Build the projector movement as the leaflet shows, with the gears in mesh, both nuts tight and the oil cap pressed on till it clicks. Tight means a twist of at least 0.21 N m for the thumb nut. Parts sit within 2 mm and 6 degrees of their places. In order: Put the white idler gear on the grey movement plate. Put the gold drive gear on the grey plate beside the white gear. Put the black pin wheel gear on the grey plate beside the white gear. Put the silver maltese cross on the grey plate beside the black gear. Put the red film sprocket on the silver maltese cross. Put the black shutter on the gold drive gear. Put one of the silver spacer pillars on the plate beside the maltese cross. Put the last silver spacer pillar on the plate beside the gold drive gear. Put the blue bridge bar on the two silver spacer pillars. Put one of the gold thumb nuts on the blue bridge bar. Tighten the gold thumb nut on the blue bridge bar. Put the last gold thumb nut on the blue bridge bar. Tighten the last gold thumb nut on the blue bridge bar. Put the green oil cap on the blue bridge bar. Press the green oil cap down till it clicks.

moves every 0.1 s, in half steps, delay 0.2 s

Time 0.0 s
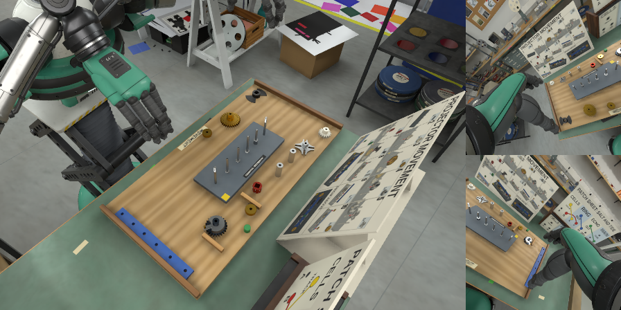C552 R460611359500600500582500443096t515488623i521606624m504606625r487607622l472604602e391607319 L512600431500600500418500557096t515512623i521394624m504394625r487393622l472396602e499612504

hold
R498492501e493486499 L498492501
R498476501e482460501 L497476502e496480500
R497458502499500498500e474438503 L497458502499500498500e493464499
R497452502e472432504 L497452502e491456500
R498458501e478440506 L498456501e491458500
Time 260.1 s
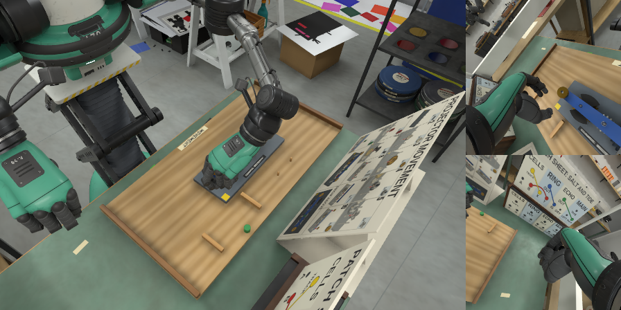C552 R440615311500600500571500430000t521544580i517548624m506544575r490540566l478538559e342595338 L498654352499600500585500553034t515478625i524429625m507429625r490460566l478461559e497602442

L522512467496426501500
L522512467496426501500
L520512468496426501500e506470508
L520514468496426501500
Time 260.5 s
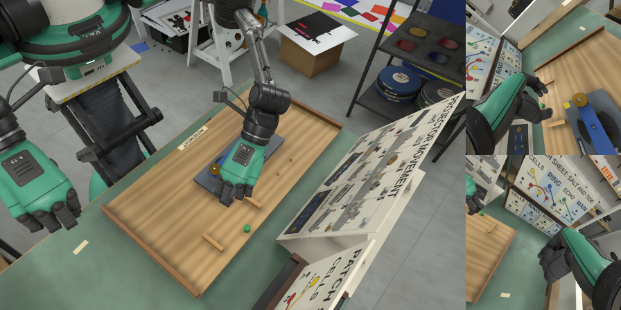C552 R440615311500600500571500430000t521544580i517548624m506544575r490540566l478538559e342595338 L502656346499600498546502589034t515478625i524429625m507429625r490460566l478461559e502602449

L517516468496426498500
L516518469496430498500
L517520470496438498500
L515522477499452498500
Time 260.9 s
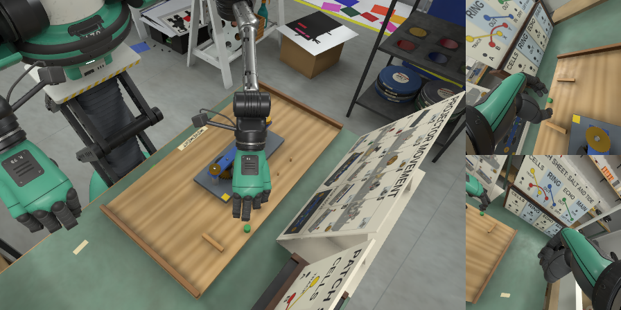C552 R440615311500600500571500430000t521544580i517548624m506544575r490540566l478538559e342595338 L507659339499600496494504600034t515478625i524429625m507429625r490460566l478461559e502596448

L511524485500466497500e476496471
L505516493500482497500
L502504499499494498500
hold
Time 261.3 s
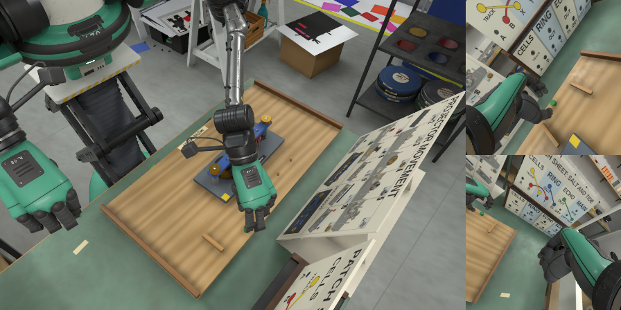C552 R440615311500600500571500430000t521544580i517548624m506544575r490540566l478538559e342595338 L510664334502600495459505591034t515478625i524429625m507429625r490460566l478461559e497594441

hold
L500500500
hold
hold
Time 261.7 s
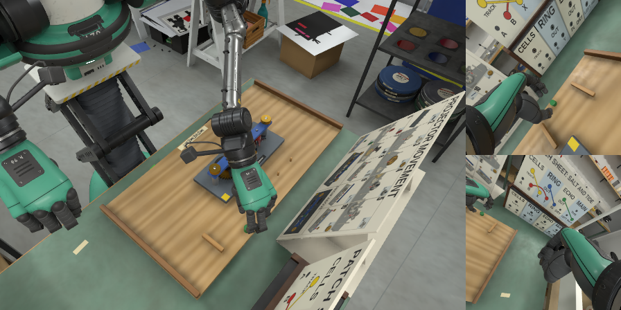C552 R440615311500600500571500430000t521544580i517548624m506544575r490540566l478538559e342595338 L510665334502600495457506590034t515478625i524429625m507429625r490460566l478461559e496593440

hold
L499512498t500497500i500502500m500502500
L499524498t500497499i500501500m500501500
L500532497t501488497i499505499m499505499r500500498l501500499
L502532499t500497500i500503500m500503500r499500500l501500501
L500526500t500493499i500504499m500504499r500500499l501500500
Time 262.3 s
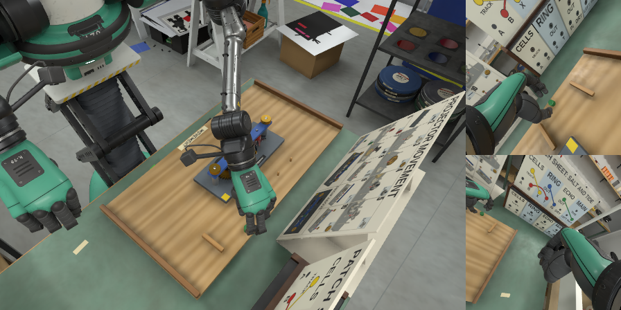C552 R439615311500600500571500430000t521544580i517548624m506544575r490540566l478538559e342595338 L510667334502600495457506590031t515476624i524430625m507430625r490460566l478461559e496595440

L500520500t499504502i501500501m500500501r500500501l500500501
L500510500t500497500i500502500m500502500r500500499
Lt500504501i500500501m500500501r500500501
hold
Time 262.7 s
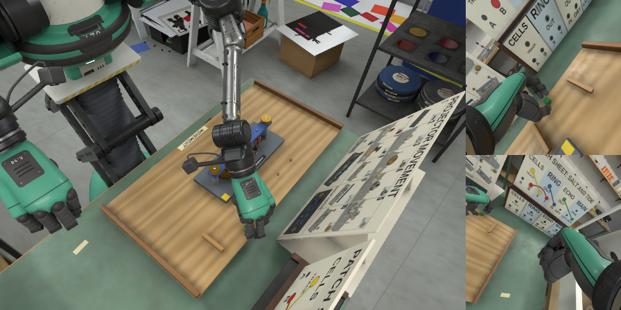C552 R440615311500600500571500430000t521544580i517548624m506544575r490540566l478538559e342595338 L510673334502600495457506590020t515469624i524434625m506434624r490460566l479461559e495599439

Li500499500
Lt500497500i500503500m500503500
Lt500495500i500506500m500505500
Lt500495500i500505500m500505500
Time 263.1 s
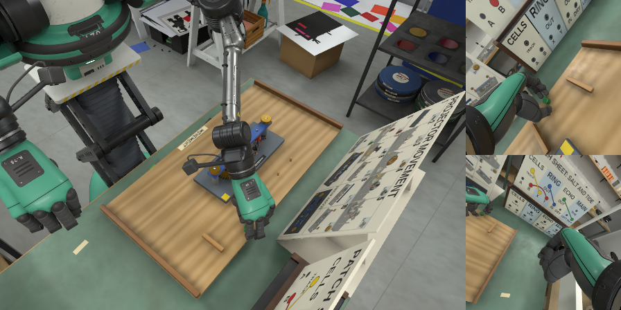C552 R440615311500600500571500430000t521544580i517548624m506544575r490540566l478538559e342595338 L510673334502600495457506590024t515473624i524434625m506434625r490460567l479461560e495599439

Lt500495500i500506500m500505500
Lt500496500i500506500m500505500
Lt500496500i500506500m500505500
Lt500499499i500502499m500501499
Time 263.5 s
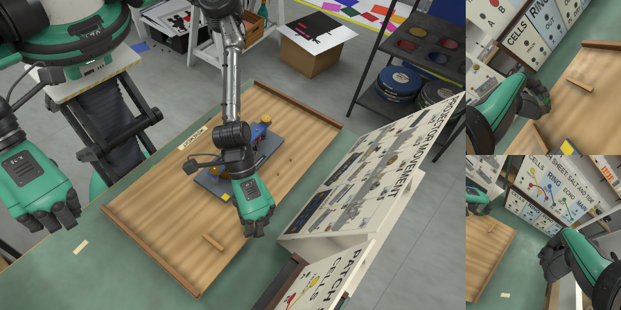C552 R440615311500600500571500430000t521544580i517548624m506544575r490540566l478538559e342595338 L510673334502600495457506590012t515467625i524440626m506440626r490460567l479461560e495599439

Lt500494498i499502499m500502499r500500499l500500499
Lt501489497i499504498m500503498r500500497l500500497
Lt501487496i499505498m499505498l501500497
Lt501489497i499506498r500500497
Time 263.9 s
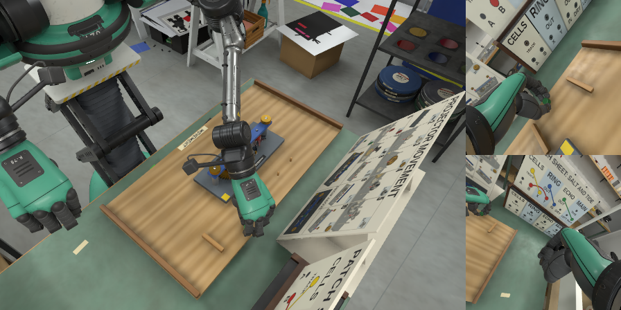C552 R440615311500600500571500430000t521544580i517548624m506544575r490540566l478538559e342595338 L510673334502600495457506590009t515466624i524442626m507441625r490460566l479461559e495599439

Lt501489497m500506498r500500497l501499498
L498492501r500500497l501500498
L498484501r500500497l500500498
L499476506r500500497l500500498
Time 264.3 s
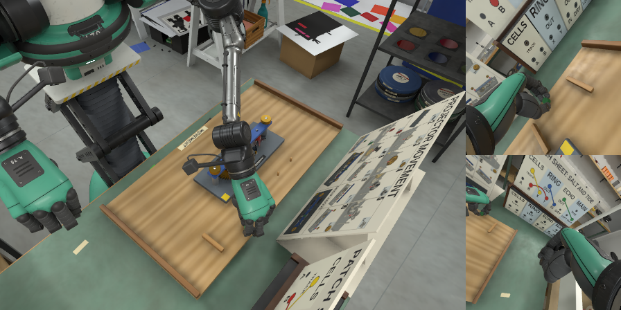C552 R440615311500600500571500430000t521544580i517548624m506544575r490540566l478538559e342595338 L510673334502600495457506590007t516465624i524442625m506442625r490460562l479460556e495599439

L500470513503498500500e508472509
L502460534503492500500m499506497r500499497l500499498
L501454558500486500500
L502450581500482500500
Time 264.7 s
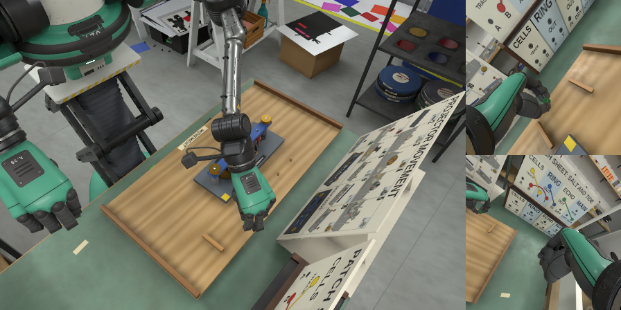C552 R440615311500600500571500430000t521544580i517548624m506544575r490540566l478538559e342595338 L510668336502600496456505590007t516465624i524442625m507442626r490460559l479460554e496595440

L502452597500478500500r499499499l500499499
L501454605501476502500
Re500498500 L502460610501476502500e527454586
L504464608501476502500m500505498r500499499l500499499e520460587
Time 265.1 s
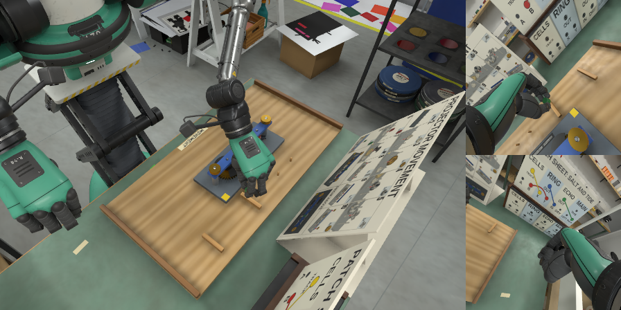C552 R440615311500600500571500430000t521544580i517548624m506544575r490540566l478538559e342595338 L511658353504600495444506582007t516465624i524443625m506442625r490459557l478459552e504584454

L504468608503476500500e516470588
L503478604503476500500e513484585
L504486596503478500500e508490576
L502504571501484502500
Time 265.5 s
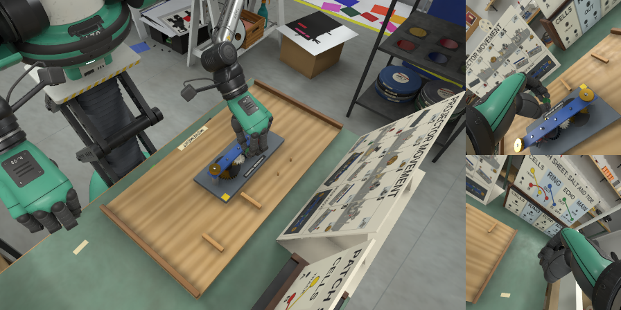C552 R439615311500600500571500430000t521544580i517548624m506544575r490540566l478538559e342595338 L511651376504600495430506571007t516465624i524443625m506442625r490458556l478458551e509576473

L501516546501490502500
L501514520503494500500
L502506506503498500500
L500502500
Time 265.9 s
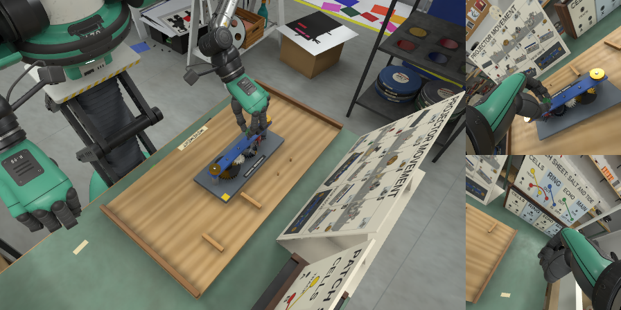C552 R439615311500600500571500430000t521544580i517548624m506544575r490540566l478538559e342595338 L512652389504600496423506564007t516465624i524443625m506442625r490458556l478458551e510576485

hold
hold
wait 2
L497504500501500502500
L494508499504500505500
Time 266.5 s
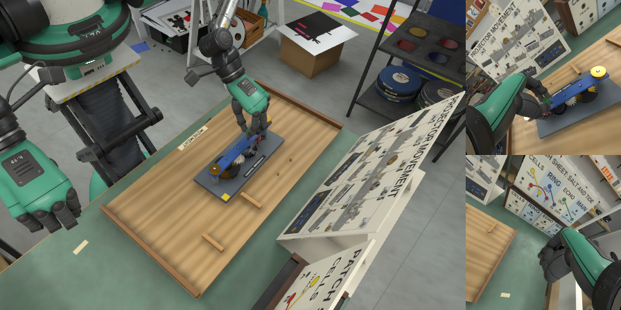C552 R440615311500600500571500430000t521544580i517548624m506544575r490540566l478538559e342595338 L512652389504600496423505564007t516465624i524443625m506442625r490458556l478458551e510576485

L497508500
L500508500
L500508500
L500510500
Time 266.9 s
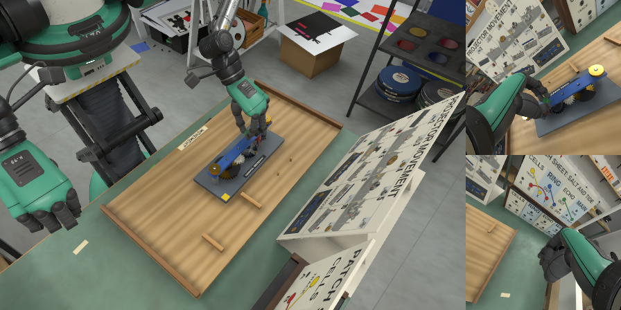C552 R440615311500600500571500430000t521544580i517548624m506544575r490540566l478538559e342595338 L511654389502600498423503564007t516465624i524443625m506442625r490458556l478458551e510577484

L501510502
hold
Lt500489496r500499500
hold
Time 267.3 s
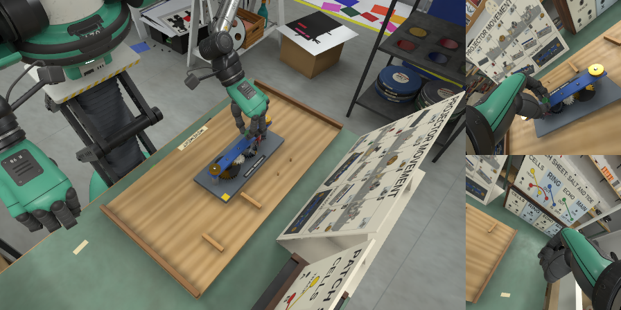C552 R439615311500600500571500430000t521544580i517548624m506544575r490540566l478538559e342595338 L511654389502600498423503564007t516465624i524443625m506442625r490458556l478458551e511577484

L500506500
L500500500
L501492502
hold
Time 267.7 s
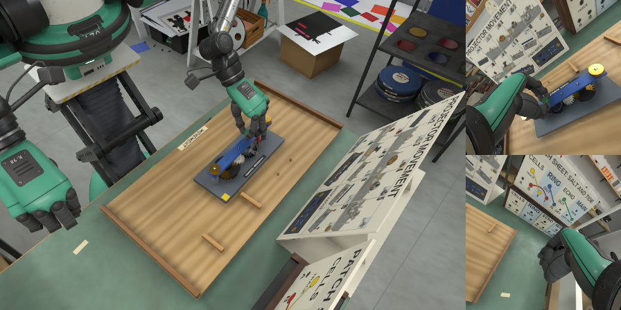C552 R439615311500600500571500430000t521544580i517548624m506544575r490540566l478538559e342595338 L511654389502600498423503564007t515465624i524443625m506442625r490457556l478458551e511577484

hold
hold
hold
hold
hold
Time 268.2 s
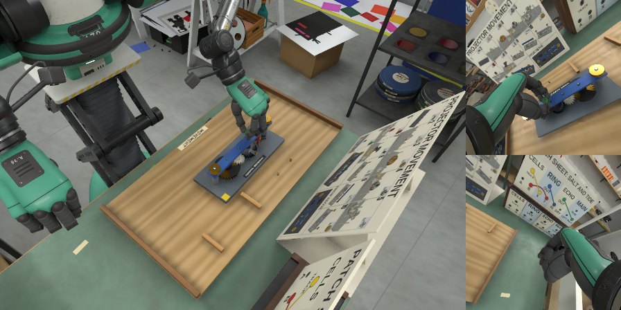C552 R439615311500600500571500430000t521544580i517548624m506544575r490540566l478538559e342595338 L511653389502600498423503564007t515465624i524443625m506442625r490457556l478458551e510577484

hold
L500498497503500503500
L500498497504500505500
L500498497505500506500
L500500497505500506500
L500502497
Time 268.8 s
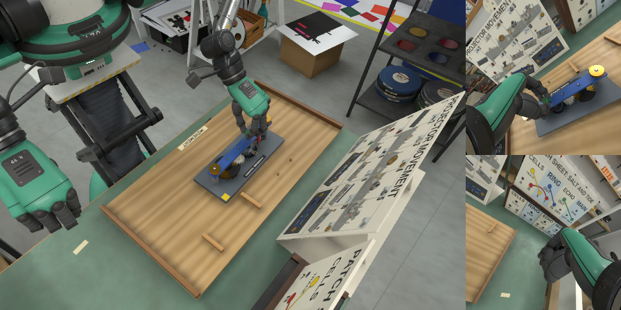C552 R440615311500600500571500430000t521544580i517548624m506544575r490540566l478538559e342595338 L511653389500600500423500564007t515465624i524443625m506442625r490457556l478458551e510577484

L500506500
L501508502
L501508502e498496494
Le498496494
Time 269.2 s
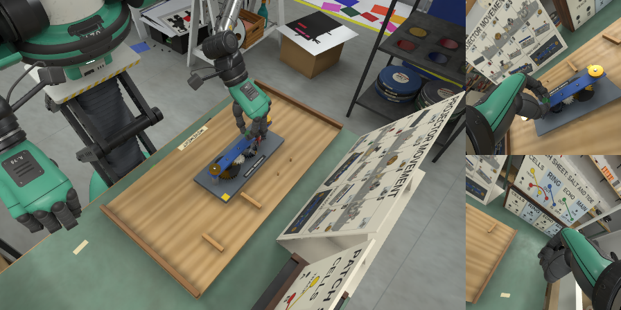C552 R440615311500600500571500430000t521544580i517548624m506544575r490540566l478538559e342595338 L511654388498600502423497564007t515465624i524443625m506442625r490457556l478458551e510577483

L500506503
hold
hold
L500498503
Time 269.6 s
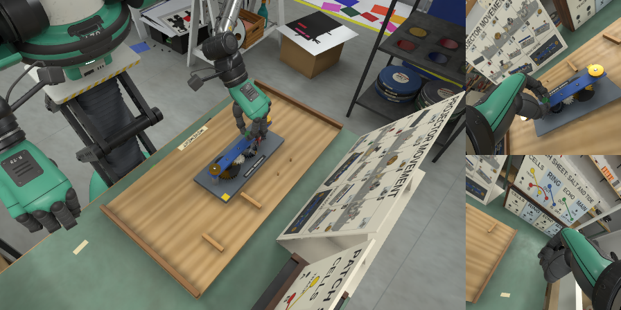C552 R439615311500600500571500430000t521544580i517548624m506544575r490540566l478538559e342595338 L511654388498600502423497564006t515464624i524443625m506442625r490457556l478458551e510576482

L500492500
L500492500
hold
hold
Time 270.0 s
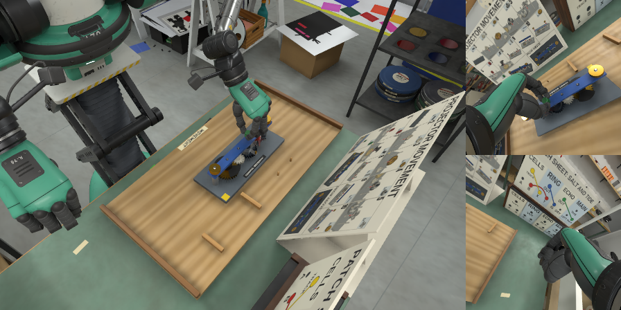C552 R440615311500600500571500430000t521544580i517548624m506544575r490540566l478538559e342595338 L511653388497600502423497564007t515464624i524443625m506442625r490457556l478458551e510576483

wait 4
L501502502500500497500
L500504503
L498506501500500497500
L500506500
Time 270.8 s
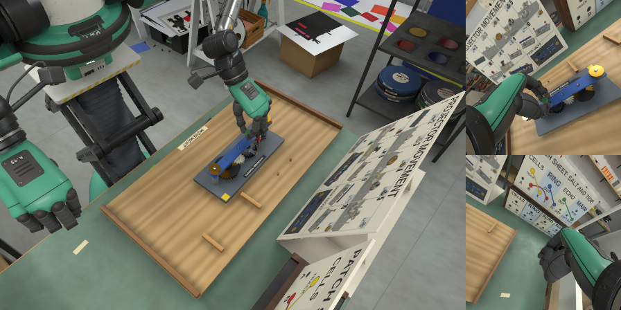C552 R440615311500600500571500430000t521544580i517548624m506544575r490540566l478538559e342595338 L511653388498600502423497564007t515464624i524443625m506442625r490457556l478458551e510576483

L500508500
L501510502
hold
hold
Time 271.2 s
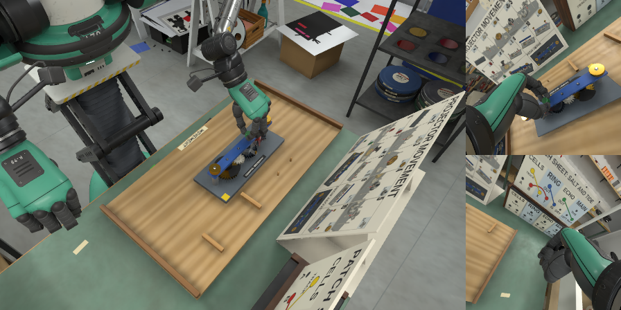C552 R440615311500600500571500430000t521544580i517548624m506544575r490540566l478538559e342595338 L511655389499600502423498564007t515464624i524443625m506442625r490457556l478458551e510576482

hold
L498502501
L498504501
L500504500
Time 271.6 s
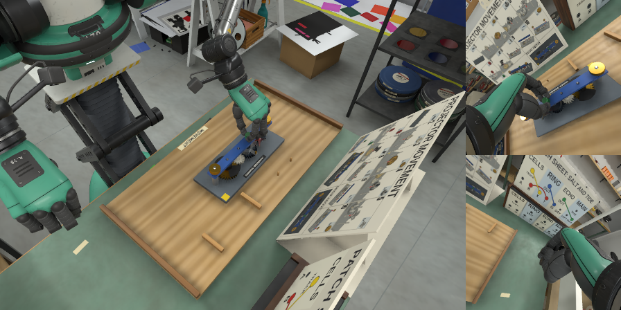C552 R439615311500600500571500430000t521544580i517548624m506544575r490540566l478538559e342595338 L512656389499600502423498564007t515464624i524443625m506442625r490457556l478458551e510577482

Lt500490497i498506498
hold
hold
Lt500495499i500503499m500503499
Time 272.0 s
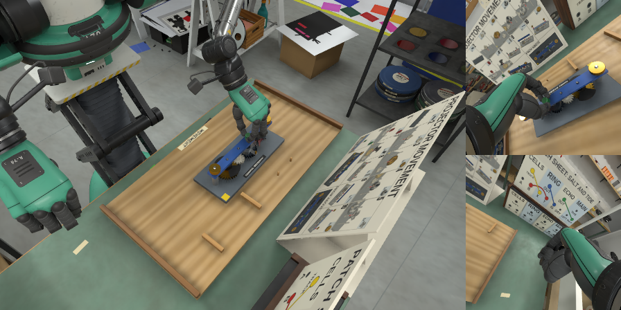C552 R440615311500600500571500430000t521544580i517548624m506544575r490540566l478538559e342595338 L512656389499600502423498564007t515464624i524443625m506442625r490457556l478458551e510577482

L498498501t500499500i501500500m500501500
L498496501t500501500i500499500m500499500
L500496500t500501500i500498500m500498500
L500496500t500502500i499498500m500498500
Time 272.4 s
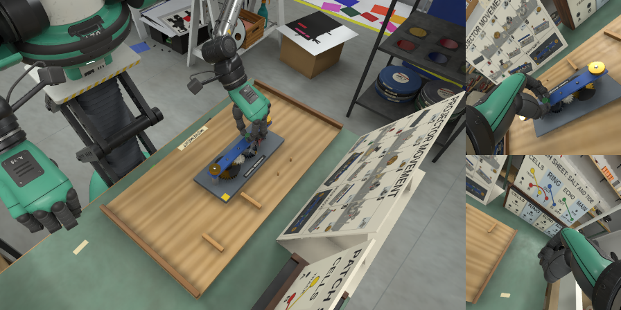C552 R440615311500600500571500430000t521544580i517548624m506544575r490540566l478538559e342595338 L511656389500600502423498564008t515465624i524442626m506441626r490457556l478458551e510577482

L500494500t500503500i500497500m500497500
L500488500t500508500i500490500m500492500r500502503l501502502
L500484500t500507500i500492500r500503504l500501502
L498480504i500495500m500495500r500502507l500501504
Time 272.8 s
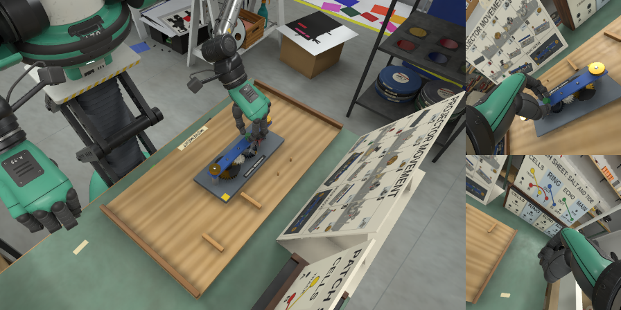C552 R440615311500600500571500430000t521544580i517548624m506544575r490540566l478538559e342595338 L512655389499600502423498564014t515468624i524439626m506438626r490457556l478458551e510577482

L496480508l500501503
L493486516r500500504l501503504
L491494523r500500502l501502503
L491500520r500500502l501501504e500494518
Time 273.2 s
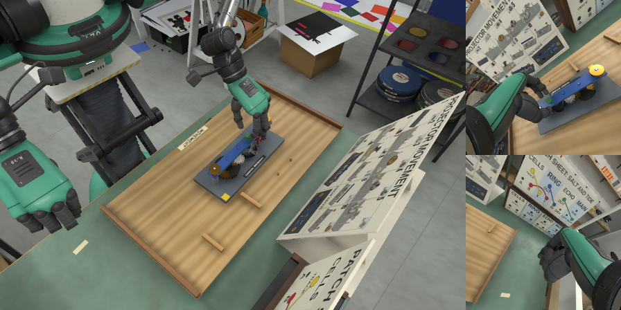C552 R440615311500600500571500430000t521544580i517548624m506544575r490540566l478538559e342595338 L511651390500600502423498564027t515474624i524432626m506432626r490460563l478460555e510576484

L493502514r500500502
L497506505
L500512503
L500510500
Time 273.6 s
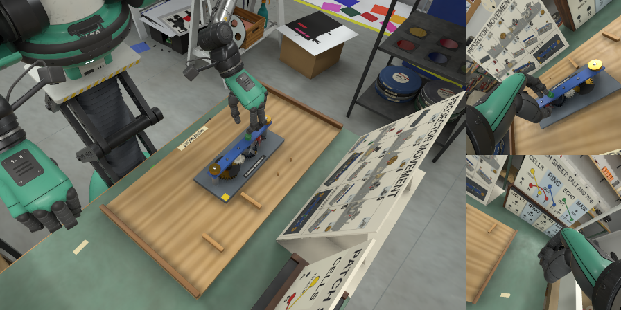C552 R440615311500600500571500430000t521544580i517548624m506544575r490540566l478538559e342595339 L509651393500600502423499564027t515474624i524432626m506432626r490460566l479461559e510575487

L500510500
L498510501
L500512503i500499500
L500514503
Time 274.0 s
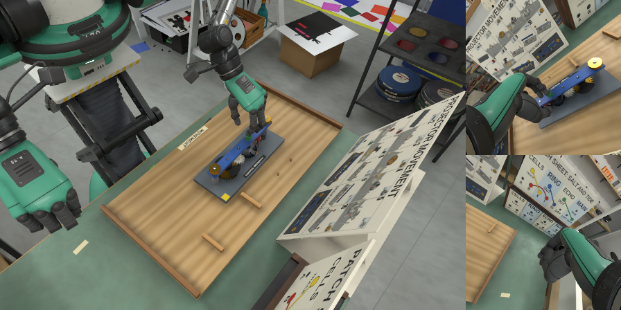C552 R439615311500600500571500430000t521544580i517548624m506544575r490540566l478538559e342595338 L510653393500600501423499564026t515474624i524433625m506432626r490460566l479461560e510576487

L500516503
hold
Li500498501
hold
hold
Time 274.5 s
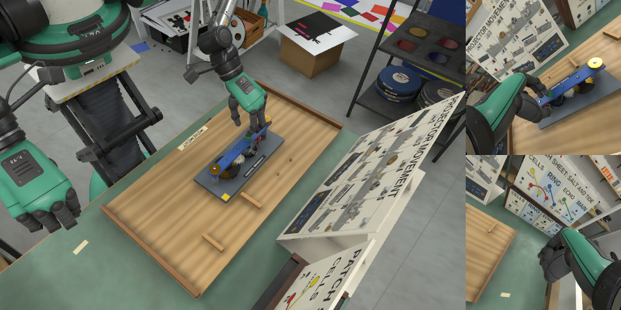C552 R439615311500600500571500430000t521544580i517548624m506544575r490540566l478538559e342595338 L510653393500600501423500564026t515474624i524433625m506432626r490460566l479461560e510576487

L500510503i500497501
L500504503
L500496503
L500488500
L505488491
L511494478i500501500
